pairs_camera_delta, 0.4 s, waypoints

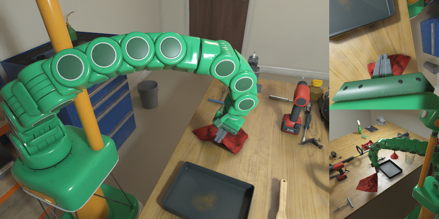R 209 110 831, -18 73 66, -79 -51 34, 1. Camera 1460, -6 -81 -58

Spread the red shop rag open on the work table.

position x=-4 y=+77 z=+4 rotation rx=-1.6 ry=-4.5 rz=-4.9 grip=+1
